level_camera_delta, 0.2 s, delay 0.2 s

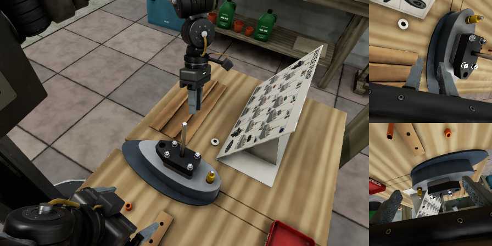R -85 476 158, 35 81 47, -80 0 60, 110. L 57 500 466, 4 90 -43, -47 -37 -80, 27. Base. Camera 1468, 4 77 63, 100 -5 0

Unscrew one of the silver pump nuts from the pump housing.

R500500500 L490493484502534490500 B500500500
